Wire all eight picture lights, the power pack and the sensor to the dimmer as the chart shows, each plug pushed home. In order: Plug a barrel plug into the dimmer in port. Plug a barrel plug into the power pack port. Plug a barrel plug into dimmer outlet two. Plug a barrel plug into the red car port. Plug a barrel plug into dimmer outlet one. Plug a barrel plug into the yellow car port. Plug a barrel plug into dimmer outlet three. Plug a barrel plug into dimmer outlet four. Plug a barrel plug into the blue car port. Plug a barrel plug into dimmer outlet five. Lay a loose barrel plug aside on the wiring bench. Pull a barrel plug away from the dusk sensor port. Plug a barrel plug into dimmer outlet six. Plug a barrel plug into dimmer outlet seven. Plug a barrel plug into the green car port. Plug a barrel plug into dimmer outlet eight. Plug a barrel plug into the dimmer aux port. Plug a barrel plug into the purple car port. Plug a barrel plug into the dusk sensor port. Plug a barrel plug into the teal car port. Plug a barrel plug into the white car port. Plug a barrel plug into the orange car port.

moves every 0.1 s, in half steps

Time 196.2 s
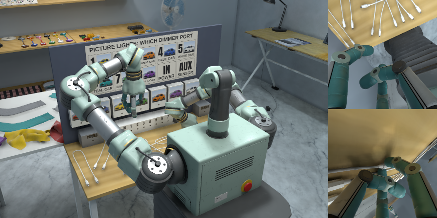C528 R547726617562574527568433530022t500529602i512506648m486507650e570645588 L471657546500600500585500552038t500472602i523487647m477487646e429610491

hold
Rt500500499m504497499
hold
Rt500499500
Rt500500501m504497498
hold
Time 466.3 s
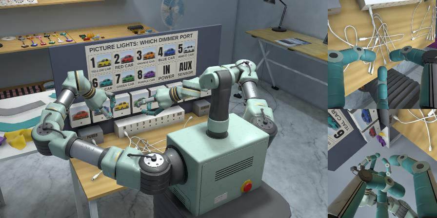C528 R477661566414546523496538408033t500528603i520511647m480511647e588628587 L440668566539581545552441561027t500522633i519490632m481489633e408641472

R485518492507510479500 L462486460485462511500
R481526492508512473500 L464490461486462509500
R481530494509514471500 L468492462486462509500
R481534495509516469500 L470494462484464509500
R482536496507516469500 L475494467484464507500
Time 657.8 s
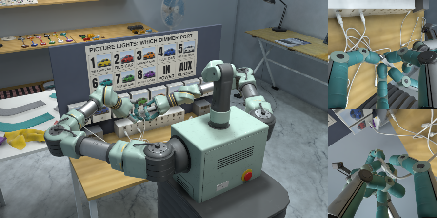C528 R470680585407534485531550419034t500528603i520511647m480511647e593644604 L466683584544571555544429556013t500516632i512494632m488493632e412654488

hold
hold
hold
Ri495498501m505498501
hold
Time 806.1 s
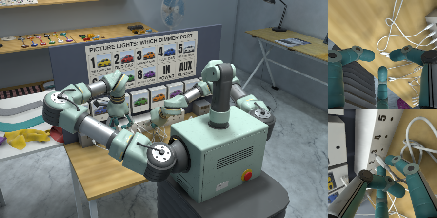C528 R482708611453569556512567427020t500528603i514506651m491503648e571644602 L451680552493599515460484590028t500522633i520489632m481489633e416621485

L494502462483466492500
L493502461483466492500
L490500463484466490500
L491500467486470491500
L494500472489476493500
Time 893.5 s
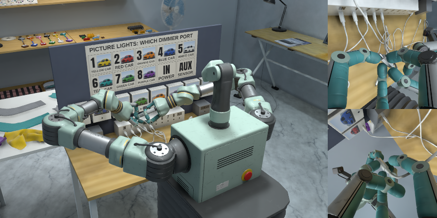C528 R470684584410540485533544416032t500528602i519511647m481511646e592645604 L466687584542570557542429557012t500516632i511494632m489493632e411641486

hold
R500498498
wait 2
R503496497
R505494497
hold
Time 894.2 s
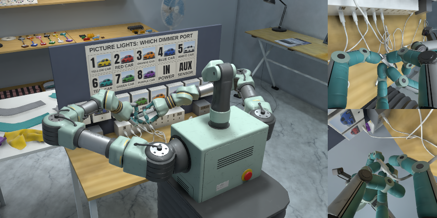C528 R470684584409540485533544416032t500528602i519511647m481511646e591645604 L466687584542570557542429557012t500516632i511494632m489493632e411641486

hold
hold
R501498496
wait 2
Ri495498501m505497501
hold
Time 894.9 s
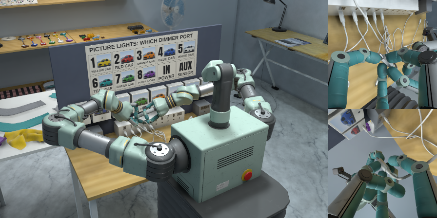C528 R470684584409540485533544416029t500528602i517510647m483510647e591645604 L466687584542570557542429557012t500516632i511494632m489493632e411641486

Ri495497501
Ri495497500m505497500
Ri495497500m505498500
Ri494497499m505498500
Ri494496499m505498500
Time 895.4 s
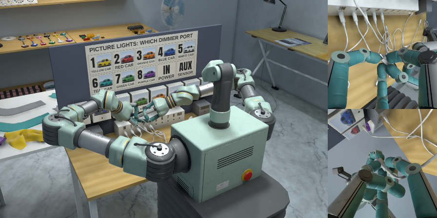C528 R470684584409540485533544416022t500528602i512507648m486507649e591645604 L466687584542571557542429557012t500516632i511494632m489493632e411641486

Ri493496498m506498500
Ri492496497m507498499
Ri490496495
Ri489496495
hold
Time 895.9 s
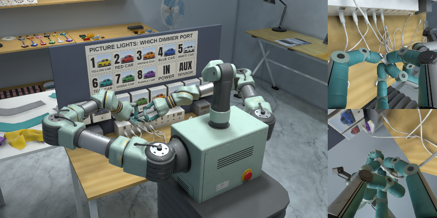C528 R470684584409540485533544416021t500528603i510505648m486507650e592645604 L466687584542570557542429557012t500516632i512494633m489493632e411642486

hold
Lt500498499i499501499m500502499
Lt500500501i499500500m499500500
Lt500502500i501499500m499499500
Lt500503500i503499500m497498500
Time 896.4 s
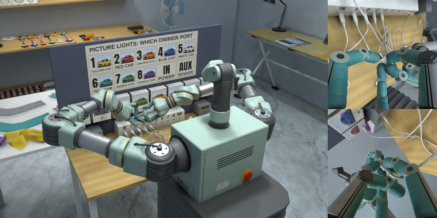C528 R470684584409540485533544416020t500528603i510504648m486507651e592645604 L466687584542570557542429557014t500517632i513493633m489492632e411642486

Lt500505500i504498500m496498500
Lt500506500i507496499m494497500
Lm494498500
Lt500501500i503497500m496498501
hold
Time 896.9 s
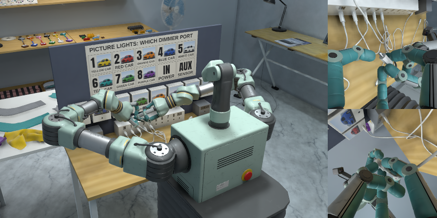C528 R470684584409540485533544416020t500528602i509502647m486507651e591645604 L466687584542570557542429557028t500523632i519489632m482489632e411641486

hold
Lm499500500
hold
hold
L495498503
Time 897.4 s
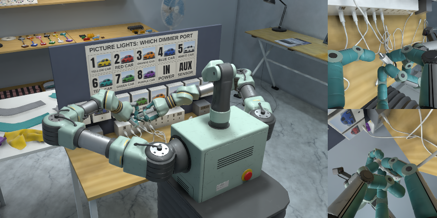C528 R470684584409540485533544416020t500528602i508502647m485507651e591645604 L466687584542570557542429557028t500522632i519489633m481489633e411641486

L488496507
L479496512
L473494512
L467488509
L469480503
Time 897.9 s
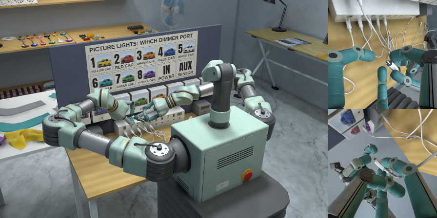C528 R470684584409540485533544416020t500528602i508502647m485507651e591645604 L460686586542571557542429557028t500522632i519489633m481489632e411642486

L473474494
L476470488
L479470483
L482470479
L488474481
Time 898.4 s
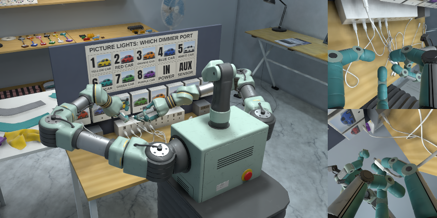C528 R470684584409540485533544416020t500528602i508502647m485507651e591645604 L454680583542570557542429557028t500522632i519489633m481489633e410640482

L492476482
hold
hold
L502496499
hold
hold
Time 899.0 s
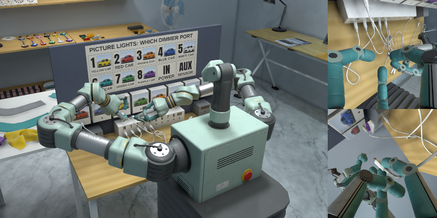C528 R470684584409540485533544416019t500528603i508502647m485507651e591645604 L453678582542570557542429557028t500522632i519489633m481489633e410639480

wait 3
L502496499
hold
hold
L501496488495494503500
L497496477492486506500e502474490
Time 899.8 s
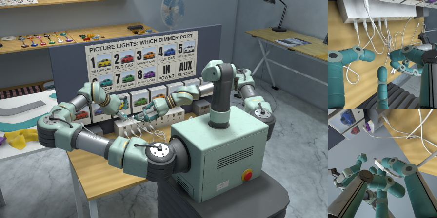C528 R470684584409540485533544416020t500528602i508502647m485507651e591645604 L453678581541571557542430558028t500522632i519489633m481489632e410639480

L493494461488476509500
R501498496502500500500 L488494452486470509500
R493498494505504497500 L487494448482468508500
R482498496507508496500 L489496448482468508500
R470498495512514493500 L489496450479468510500
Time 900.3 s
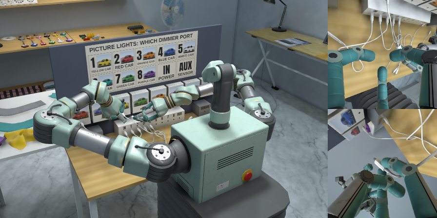C528 R469684584410541488532545417019t500528602i508502647m485508651e590647604 L451677572524580555532440573028t500522632i519489633m481489632e410630473

R462498497515520489500 L487494450480466508500
R458496496515522487500 L487494450480466508500
R455498498515522487500 L487496448480466506500
R457498500515522487500 L489496448478468505500
R457498500516524485500e419470485 L489496450479468503500
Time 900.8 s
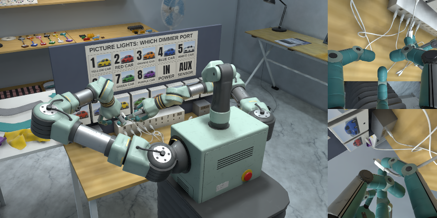C528 R459685584414550507524552418020t500528602i508501647m486508651e576648603 L447677560507588546513453587028t500522632i519489633m481489632e412623470

R459500501514524485500 L488494452479468501500
R459500501514522485500 L487494452479468501500
R458502503512522482500 L485496449479466501500
R459500501512522482500 L487496450480466499500
R461502501510524482500 L487494450478466497500
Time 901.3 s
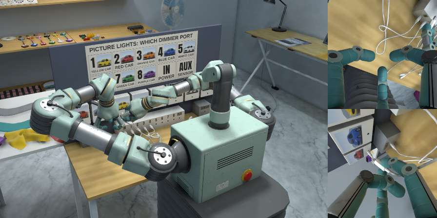C528 R449686586424559527517558420019t500528603i508501647m486508651e558640597 L443677549496595532489468594028t500522632i519489633m481489632e413618467

R463504502510522482500e417462458 L487494450478468497500
R465504502510522482500 L487494452479468495500
R465504502508522481500 L487496452481468495500
R465508502508524481500 L487498450481466494500
R464508504506524481500 L485496449481466494500
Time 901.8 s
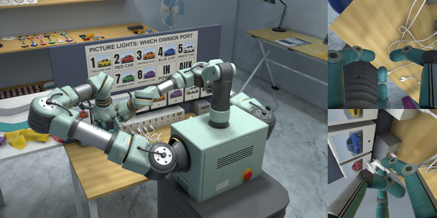C528 R441688587439566543511562422020t500528602i508501647m486508651e540632587 L439677537494599515464484592028t500522632i519489633m481489632e414615464

R461512509506522481500 L485494449479466491500
R459516517506520483500 L485494451481468492500
R463522528505516487500 L487494458483472492500e502498482
R469526536 L490498465487478493500
R477524536500504498500 L495498478
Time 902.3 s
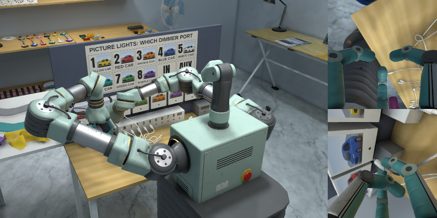C528 R432693592454571554508564423019t500528602i508501647m486508651e526635576 L435676526499600501443499582028t500522632i519489633m481489632e414615459

R485520531 L500496490496494499500
R492512519
hold
hold
hold
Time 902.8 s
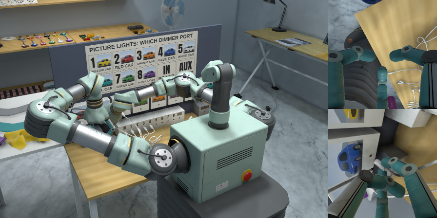C528 R429696596454571554508564423020t500528602i508501647m486508651e524639575 L435676525500600499440500580028t500522632i519489633m481489632e414615458

hold
hold
hold
R504496499
R504496501498500500500
R503494505493500496500
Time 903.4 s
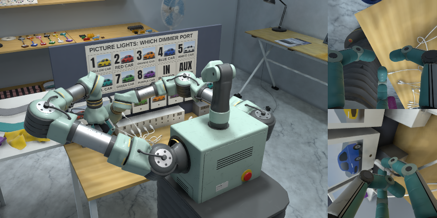C528 R429696596454571553508563423020t500528602i508501647m486508651e525639575 L435676525500600499440500580028t500522632i519489633m481489632e414615458

R502492509487500495500
R500492510485500494500
R503494507486498497500
hold
R504496501498500500500
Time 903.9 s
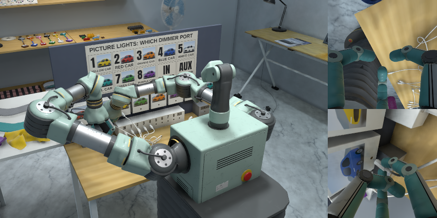C528 R429695598456577546511555417020t500528602i508501647m486508651e525639576 L435676525500600499440500580028t500522632i519489633m481489632e414615458

hold
hold
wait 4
R504496499
R506496501
hold
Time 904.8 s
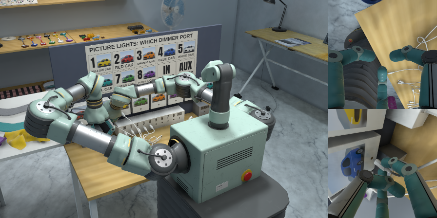C528 R429695598457577547511556418020t500528602i508501647m486508651e525639576 L435676525500600499440500580028t500522632i519489633m481489632e414615458

hold
hold
R501496496500506500500
R497496495500510500500
R497496495500510500500
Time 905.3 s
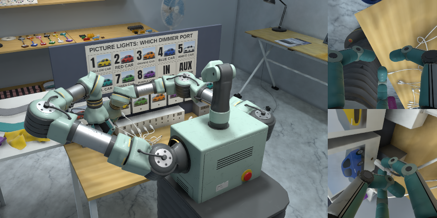C528 R429695598458577548508556417019t500528603i508501647m486508651e524639574 L435676525500600499440500580028t500522632i519489633m481489632e414615458

hold
hold
hold
R503498503
R503500505
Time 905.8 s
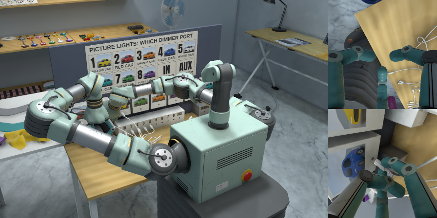C528 R429695598459577549506556417020t500528602i508501647m486508651e523639573 L435676525500600499440500580028t500522632i519489633m481489632e414615458

R501500504
R501498504
R501498504
R501496506
R501498506
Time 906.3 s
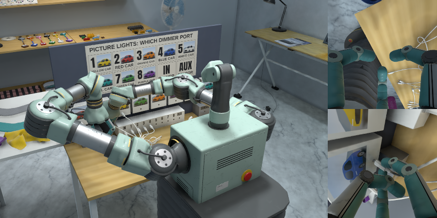C528 R428696599459577549506556417019t500528602i508502647m486509651e522640573 L435676525500600500440500580028t500522632i519489633m481489632e414615458

R500496508
R500498508
R498498510
R500498508
hold
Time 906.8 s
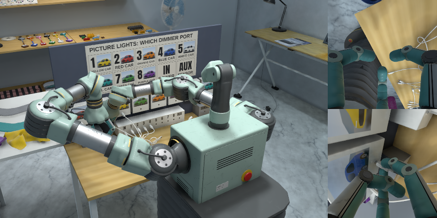C528 R427696601459577549507556417019t500528602i507502647m487511651e522641573 L435676525500600500440500580028t500522632i519489633m481489632e414615458

hold
hold
R501496502
R501494502
R501494502
R501494504
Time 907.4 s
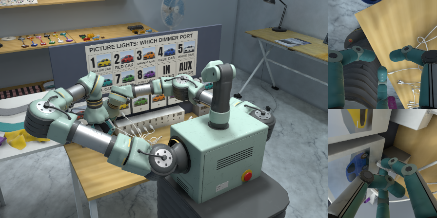C528 R427695601459577549507556417019t500528602i507502647m487511651e522641573 L435676525500600499440500580028t500522632i519489633m481489632e414615459

R501494502
hold
hold
Rt500500498i505503500m493498500
Rt500500499m491496500
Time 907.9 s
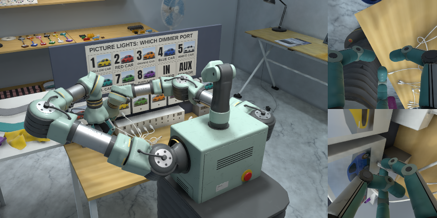C528 R427695601459577549507556417020t500528602i507502647m486510651e521641572 L435676525500600499440500580028t500522632i519489633m481489632e414615459

Rm491495500
Ri505503500m494500499
Rt500499498i504504500m497505500
Ri504504499m498507499
Ri505505500m501505499
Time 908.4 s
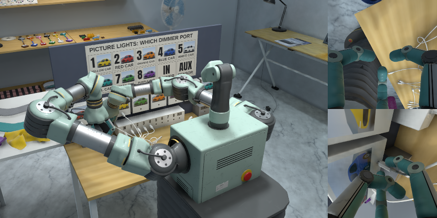C528 R427695601459577549506556417030t500527600i514507646m477510651e521641572 L435676525500600499440500580028t500522632i519489633m481489632e414615458

Rt500500498
Rt500500499m503499498
hold
Rt500500501m502499498
Rt500500502m502499498
Rt500501502
R504498499500498500500t500501503
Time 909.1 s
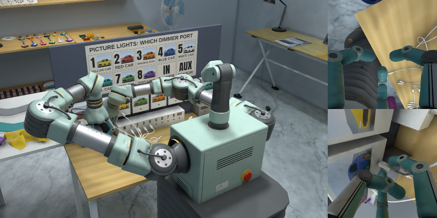C528 R427695601459577549506556417031t500528600i518510646m482510647e521641572 L435676525500600499440500580028t500522632i519489633m481489632e414615458

R506500493500492500500
R509502488500486498500
R511504486500482498500
R511504486501480496500
R510506484501478496500
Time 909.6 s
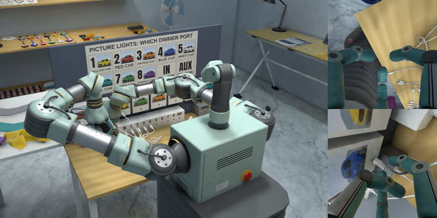C528 R428696599455578544517556419031t500528602i518510646m482510647e524641575 L435676525500600499440500580028t500522632i519489633m481489632e414615458

R510504484501480496500
R509502490500486498500
hold
hold
hold
hold
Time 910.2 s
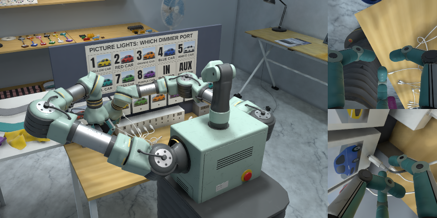C528 R429697597453578541524556421031t500528602i518510646m482510647e527641578 L435676525500600499440500580028t500522632i519489633m481489632e414615458

Ri491495500m509495500
Ri491495501m509495501
Ri491495500m509495500
Ri494496499m506496499
Ri496498499
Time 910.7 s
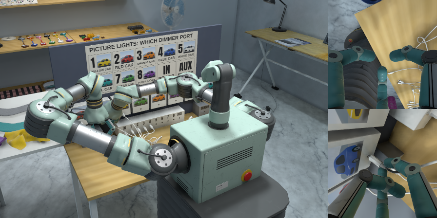C528 R429697597453578541524556421019t500529602i510506647m490506647e527641578 L435676525500600500440500580028t500522632i519489633m481489632e414615458

Ri495497499m507496498
Ri493496498m509495497
Ri491496497m512495496
Rt500500499i489496496m513494495
Ri487496495m514495493
Ri485496492m514495491
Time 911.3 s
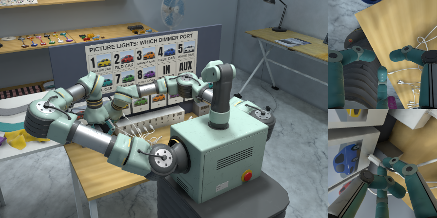C528 R429697597453578541524556421016t500528601i509504649m492504649e527641578 L435676525500600500440500580028t500522632i519489633m481489632e414615458

hold
hold
R501494502
R500492502
R499490504
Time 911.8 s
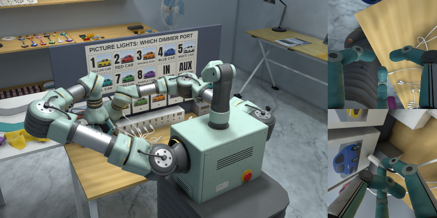C528 R429697597453579541524556421015t500528601i508503647m491503647e526641578 L435676525500600499440500580028t500522632i519489633m481489632e414615458

R499490504t500500501i498501499m502501499
R501490506t500499500i497502498m503501499
R498492508t500500499i495502497m505501498
R498494508i492500495m507499496
R498496508i490496494m509496495
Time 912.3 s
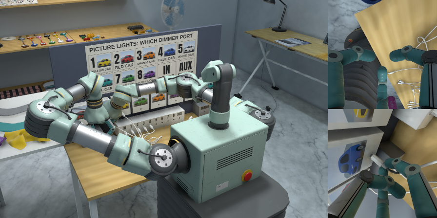C528 R428696597453579541524556421019t500528601i510508647m491508648e526640577 L435676525500600499440500580028t500522632i519489633m481489632e414615458

Ri488492493m510493493
hold
hold
hold
hold
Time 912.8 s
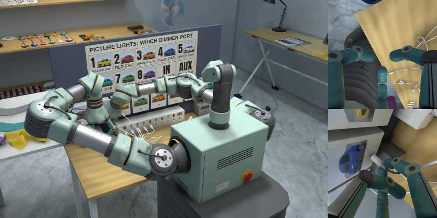C528 R428696597453579540525556421017t500528600i509506646m492505646e526641577 L435676525500600500440500580028t500522632i519489633m481489632e414615459

R501498506
R498498508
hold
R496498509
hold
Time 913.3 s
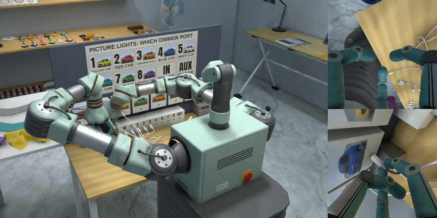C528 R427696598453579540525555420017t500528600i509506646m492506646e525641576 L435676525500600500440500580028t500522632i519489633m481489632e414615459

Rt500500501i497497500m501498501
Ri495495500m502496501
Rt500500502i493492499m504494501
Ri491489497m507492499
Ri488486493m509489496
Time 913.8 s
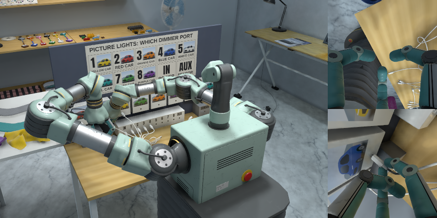C528 R427697598453579540525555420018t500528602i509506650m491506650e525641576 L435676525500600500440500580028t500522632i519489633m481489632e414615459

Ri487485490m510489492
hold
hold
R500494510
R499492512
